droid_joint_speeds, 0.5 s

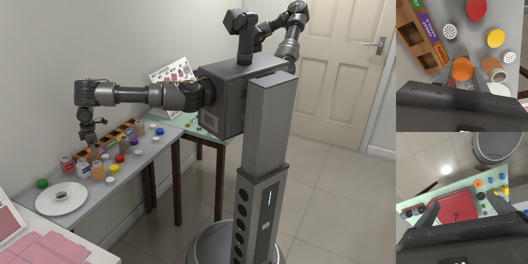R joints -36 130 33 137 -60 14 145, 371 -369 262, 0 0 -100, -31 95 0, 110. L joints 102 62 -128 86 -63 7 -163, 480 549 97, 0 0 -100, -99 13 0, 46. Torso joints 754. Base. Camera -904 927 996, 70 -51 -51, -59 -81 0

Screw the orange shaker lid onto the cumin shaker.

[0.00, 0.00, 0.00, 0.00, 0.00, 0.00, 0.00, 0.00, -0.02, 0.01, 0.03, 0.00, -0.02, -0.01, 0.18, 0.45, 0.000, 0.000, 0.000, 0.000]
